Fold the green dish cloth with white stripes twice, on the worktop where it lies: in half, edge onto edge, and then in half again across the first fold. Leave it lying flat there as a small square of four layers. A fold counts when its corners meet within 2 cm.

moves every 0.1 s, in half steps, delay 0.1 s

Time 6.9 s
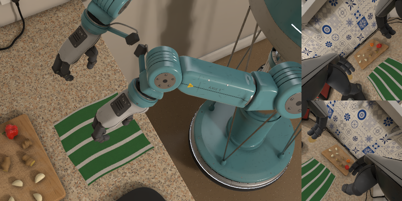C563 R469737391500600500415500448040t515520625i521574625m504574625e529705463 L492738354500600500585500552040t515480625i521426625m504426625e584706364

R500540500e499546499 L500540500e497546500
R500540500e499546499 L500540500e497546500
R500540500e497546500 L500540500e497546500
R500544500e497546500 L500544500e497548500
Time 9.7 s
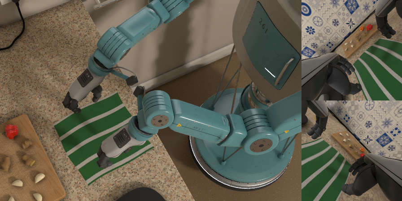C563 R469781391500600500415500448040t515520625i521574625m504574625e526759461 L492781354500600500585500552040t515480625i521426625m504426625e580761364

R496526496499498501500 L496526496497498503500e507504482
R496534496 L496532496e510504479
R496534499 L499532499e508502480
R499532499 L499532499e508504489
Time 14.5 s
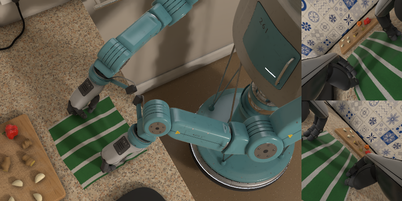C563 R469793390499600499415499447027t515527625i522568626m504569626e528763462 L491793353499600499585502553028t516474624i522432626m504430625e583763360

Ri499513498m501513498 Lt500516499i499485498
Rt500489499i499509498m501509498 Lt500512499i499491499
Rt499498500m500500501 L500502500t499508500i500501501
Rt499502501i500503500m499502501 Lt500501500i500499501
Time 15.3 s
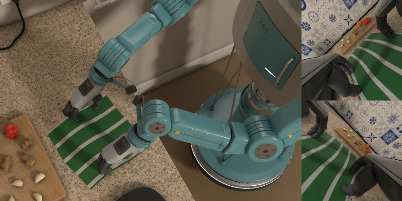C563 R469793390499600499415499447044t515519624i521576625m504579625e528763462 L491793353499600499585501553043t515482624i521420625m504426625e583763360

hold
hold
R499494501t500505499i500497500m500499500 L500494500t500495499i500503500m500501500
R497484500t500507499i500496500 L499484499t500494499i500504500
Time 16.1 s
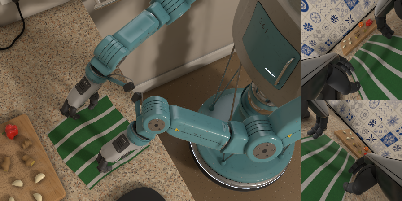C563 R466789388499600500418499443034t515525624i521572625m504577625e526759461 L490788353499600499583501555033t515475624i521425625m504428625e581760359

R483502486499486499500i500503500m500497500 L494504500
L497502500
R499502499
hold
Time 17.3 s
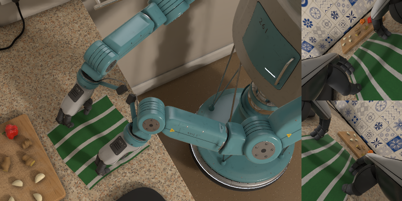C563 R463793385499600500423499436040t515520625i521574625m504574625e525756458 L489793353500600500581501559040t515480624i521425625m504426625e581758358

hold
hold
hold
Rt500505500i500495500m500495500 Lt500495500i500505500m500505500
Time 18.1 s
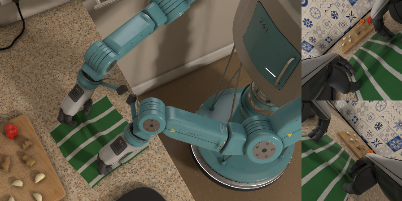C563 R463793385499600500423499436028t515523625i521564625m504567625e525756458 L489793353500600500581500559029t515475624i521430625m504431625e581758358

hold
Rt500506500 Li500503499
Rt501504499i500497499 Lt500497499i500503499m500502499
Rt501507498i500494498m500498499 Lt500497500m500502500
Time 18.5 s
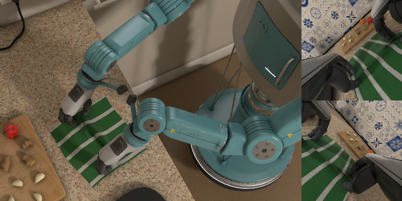C563 R463793386500600500423500436021t515527625i521563625m504564625e525756458 L489793353499600499581501559018t516468623i521435624m504434624e581759358

Rt501507498i500494499m500497499 L500508500
hold
Ri500499500 Li500502500m500501500
Lt500498499
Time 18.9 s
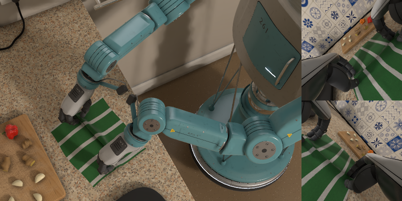C563 R463793385499600500423499436011t516534623i521558624m504561624e525756458 L489793353499600499581501559015t516466623i521436624m504436624e581759358

Lm500501500
Rt500499501 Li500501500
Ri500501501m500500501 Lt500499500
Rt500498501
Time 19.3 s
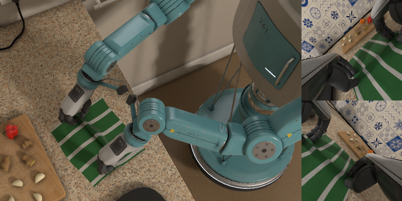C563 R463793385499600500423499436010t516534623i521558624m504561625e525756458 L489793353499600499581501559012t516464623i521438624m504437624e581759358

Rt499497501
Rt500501500i500498500m500498500 Li500501500
Rt500502500 Lm500501500
hold
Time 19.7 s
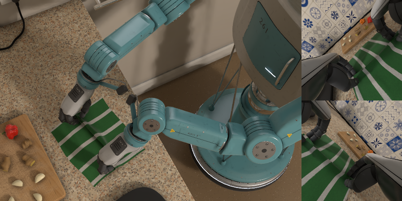C563 R463793385499600499423499436009t516534623i521557625m504559625e525756458 L489793353499600499581501559011t516464623i521438624m504438624e581759358

Rt500503500i500498500m500498500
Lt500499500
hold
Rt500502500i500498500m500498500
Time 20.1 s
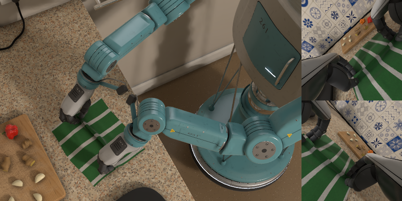C563 R463793385499600499423499436005t516537623i521555624m504558625e525756458 L489793353499600499581501559010t516463623i521439624m504438624e581759358

Li500501500
Rt500502500m500498500
Rt500503499i500498499
Rm500498499
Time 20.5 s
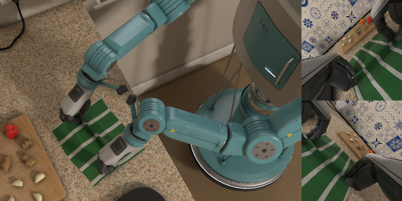C563 R463793385499600499423499436002t516538623i521554625m504556625e525756458 L489793353499600499581501559009t516463623i521439624m504438624e581759358

Ri500498499
hold
Rm500499500
hold
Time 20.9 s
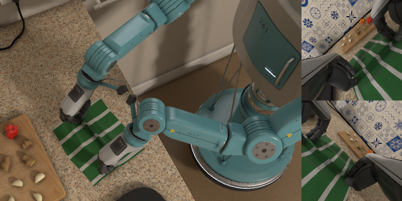C563 R463793385499600499423499436001t516538623i521554624m504555624e525756458 L489793353499600499581501559009t516463623i521440624m504438624e581759358

hold
hold
hold
hold
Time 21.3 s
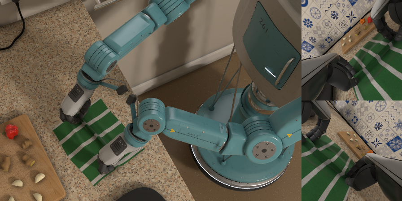C563 R463793385499600499423499436001t516538623i521554624m504555624e525756458 L489793353499600499581501559009t516463623i521440624m504438624e581759358

hold
hold
hold
Rt500505499i500496499m500498500 Lt500497499i500502500m500501500
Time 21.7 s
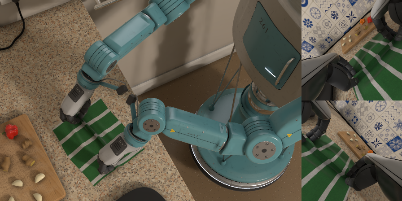C563 R463793385499600499423499436001t516538623i521554624m504555624e525756458 L489793353499600499581501559009t516463623i521440624m504438624e581759358

L501506499t500496499
Li500502500m500501500
Rt500506498i500495498m500498499 Lm500501500
Li500502499
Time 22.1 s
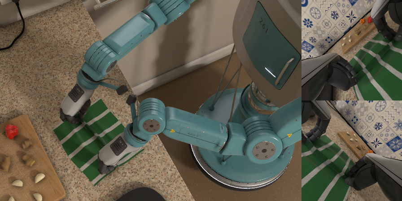C563 R463793385499600499423499436000t516539623i521553625m504554625e525756458 L489793353499600500581501559006t516461622i521441624m504440624e581759358

L500506500t500498499m500502500
hold
Li500502500
hold
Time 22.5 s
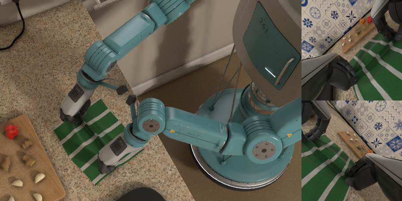C563 R463793385499600499423499436000t516539623i521553624m504554624e525756458 L489793353499600499581501559002t516459621i521442623m504442623e581759358

hold
Lt500499500
Rt501511497i499492498m500497499 Lt500494499i500503499m500501500
Rt501514495i499490496m500496498 Lt500491497i500505498m500502499
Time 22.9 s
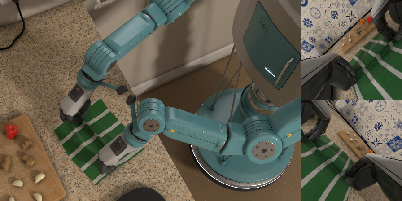C563 R463793385499600499423499436000t516539623i521553625m504554624e525756458 L489793353499600499581501559000t516458621i521443623m504442624e581759358

Lt501491497i500506498m500503499
Rt501515494i499489495m500496498
Ri499489496
Lt500491497i500507498m500502500
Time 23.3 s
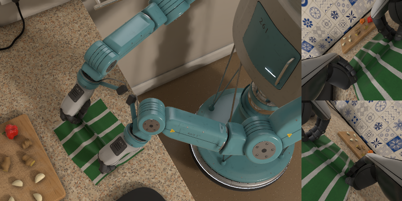C563 R463793385499600499423499436000t516539623i522553625m504552623e525756458 L489793353499600500581501559000t517457621i521443624m504444623e581759358

Rm501497499
Lm500502500
Lt500490496i499508497m500503499
R500504500 L500502500
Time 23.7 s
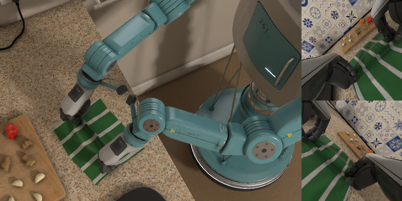C563 R463793385499600499423499436000t516539623i522552625m504552624e525756458 L489793353499600500581501559000t517457622i521443624m504445623e581759358

R500492500500500500500 L499490499499500501500
R499474499497500503500 L499472496496500504500
R499444496490504513500 L496442490492504514500i500509497
R499422490483506523500 L490422484486508523500
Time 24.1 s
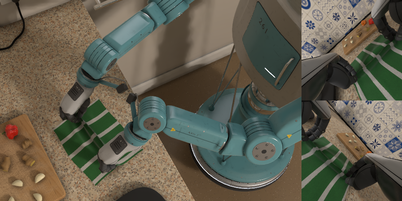C563 R463787385495600496423494437000t516539623i522552625m505552624e525757459 L489787352495600496581506558000t516456622i521443624m504446623e581758356

R499412487477510528500e496510524 L484412476482510530500
R497414483477512531500e492504525 L480416472479512533500
R497434486479512530500e493504524 L482434473480512531500
R499458487482510527500e496506521 L484456479484508527500
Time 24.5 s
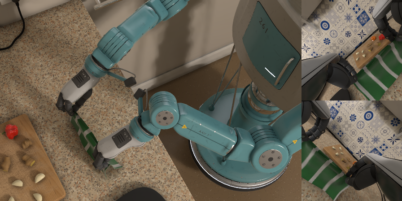C563 R461770381474595482422468446000t516539623i522552625m505552624e524758464 L484770346473595484581532548000t517456622i521443624m504446623e584758350

R499480493 L490480490492504517500
L497494497496502507500
R500500500499500501500
L500502500
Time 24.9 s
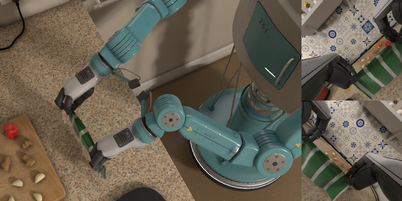C563 R461767380467592478423460450000t516539623i522552625m505552624e524759466 L483767345465592480580540545000t517456622i521443624m504446623e586759349

R500500500
hold
hold
hold
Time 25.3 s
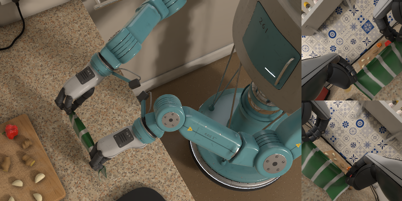C563 R461767380467592478423460450000t516539623i522552625m505552624e524759466 L483767345465592480580540545000t517456622i521443624m504446623e586759349

hold
hold
hold
hold
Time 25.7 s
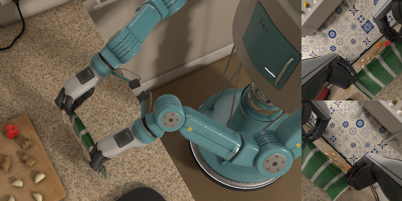C563 R461767380467592478423460450000t516539623i522552625m505552624e524759466 L483767345465592480580540545000t517456622i521443624m504446623e586759349

hold
R514506508493500513500 L514504508493500513500
R530512518486500523500 L531510517487500524500
R550520530484500524500 L550520530486500525500
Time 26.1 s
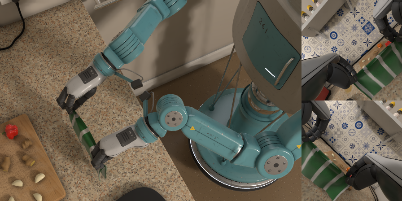C563 R464768382459587473427452452000t516540623i522552625m505552624e526764470 L485768346458587476576548543000t517456622i521443624m504446623e590764348

R558526535487500518500 L559526537489500520500e561554496
R565536540493500510500 L565536540494500511500e559548497
R568540540 L567540538
R567548538 L565550537
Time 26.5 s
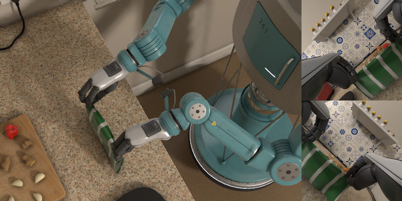C563 R476774390452582468432442455000t516540623i522552625m505552624e535776482 L498774354450582472571558540000t517456622i521443624m504446623e603774348

R559556537 L561556535
R552560530e541528547 L552558532
R542558525 L544556527
R533548518 L533548518
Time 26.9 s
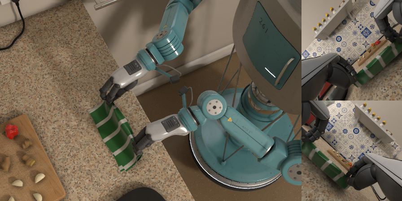C563 R487786397452582468432442455000t516540623i522552625m505552624e544783491 L509786361450582472571558540000t517456622i521443624m504446623e614781351

R524536513 L524538513
R513522507 L511520506e511504497
L503508503
hold
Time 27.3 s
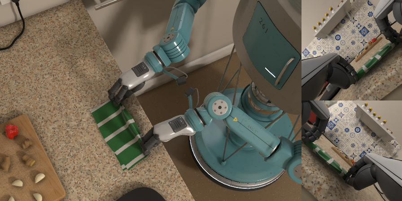C563 R491791398452582468432443455000t516540623i522552625m505552624e548785494 L512791363450582472571558540000t517456622i521443624m504446623e617783352

Ri498489495
hold
R500498500t501512496i498492496m500499499 Lt500493497i499507497m500499500
R501498501t500499499i499504499m500509501 L501498501t499506501i500497500m500491502
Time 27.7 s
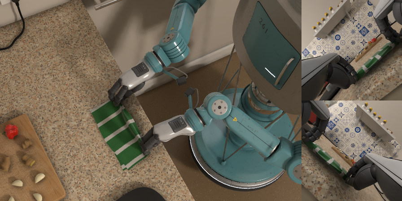C563 R491791398452582468431443455000t515540623i521553625m504552624e548785494 L512791363450582472571557540000t517456622i521443624m504446623e617783352

R503496503t500484501i500517500m500517501 L504496501t499520503i500486501m500484502
R504496504t500478501i500518500m500520501 L506494503t499525503i500482501m500484502
R511490508503500497500t500480502i500519501m500516501 L513490507501500496500i500485501m500487501
R521484513506500492500t500490501i500510501 L521484513504500490500
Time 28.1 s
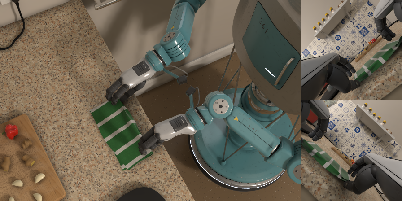C563 R492790400453582469431443455034t515523624i521571625m504572625e548785495 L514789364451582472572557541034t515477624i521427625m504429625e617783352

R520476514507500487500t500494500i500504500m500503500 L520478511507510484500t500506500
R510468510508500486500t500498500 L507470507510526482500t500502500
R497462506510500484500 L492468506508540477500
R489460506513502482500t500501500 L483470509507550476500
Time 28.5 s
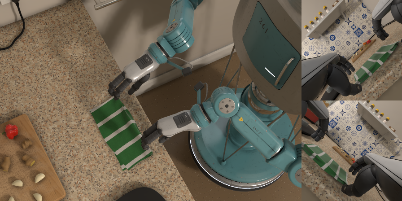C563 R495784402461588474426453452042t515518624i521575625m504575625e544782493 L516784366459590484584544531042t515482624i521425625m504425626e615779346

R480458509514504480500t500501500 L477476511506556475500
R475460509514504477500 L473482513504558476500e463434443
R466464509514504477500 L469486511501556476500e455432455
R462466510513504479500 L467490513499556476500e449436472
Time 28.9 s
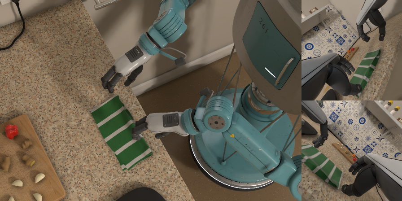C563 R490776404475595484419470450042t515518624i521575625m504575625e535776485 L511781369472596500596527494042t515482624i521425625m504425626e608766335

R462470510513504479500 L466492514497558477500e443442486
R462472510511504480500 L465494516496558479500
R460474509510504482500 L466498517494558480500
R459474510510504482500 L466502520493560484500
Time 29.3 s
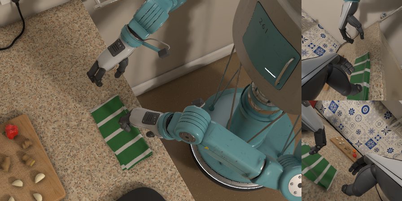C563 R482770406489599493414487450042t515518624i521575625m504575625e527768478 L505780373490599505588511455042t515482624i521425625m504425626e595755334

R459474510510504484500 L466506520491560486500
R459474510507504487500 L466510520490560490500
R465478510504504490500 L472512517492554494500
R475482509503504494500 L479514513494542497500
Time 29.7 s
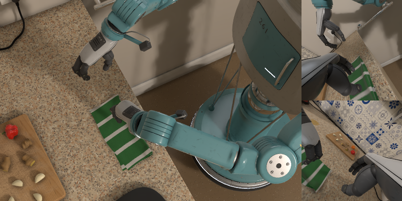C563 R474765409499600499412499452042t515518624i521575625m504575625e522760474 L498782376499600501562502422042t515482624i521425625m504425626e580745344

R486488506 L487510507497526497500
R493494501 L493504501499512499500
R497498500500500500500
hold
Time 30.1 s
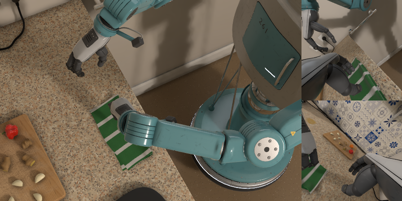C563 R472763409500600500412500453042t515518624i521575625m504575625e521758473 L496783377500600500552500415042t515482624i521425625m504425626e576742349

L501500499
hold
hold
L497518503
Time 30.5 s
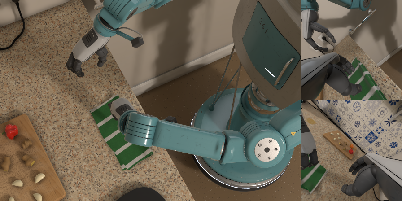C563 R472763409500600500412500453042t515518624i521575625m504575625e521758473 L497783377500600500552500415042t515482624i521425625m504425626e576742349

L494536506501502501500
R499500501 L496544504
L499542501
L500532500
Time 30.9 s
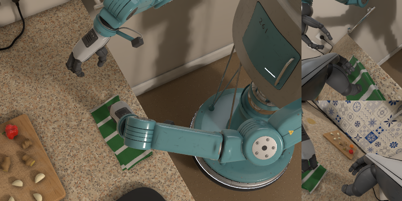C563 R472763409500600500412500453042t515518624i521575625m504575625e521758473 L496791378500600501551501414042t515482624i521425625m504425626e576745351

L500520500
hold
Lt500499500
Lt500496500i500503500m500503500
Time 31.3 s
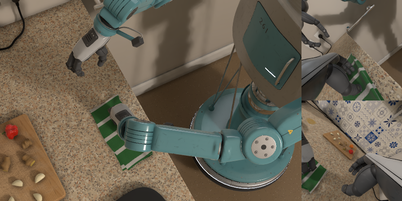C563 R472763409500600500412500453042t515518624i521575625m504575625e520758473 L496793378499600501551501414042t515482624i521425625m504425625e576745352

Lt500491500i500508500m500509500
Lt500488500i500512500m500512500
L500508500t500498500i500501500m500501500
Lt500493499i500504499m500502499
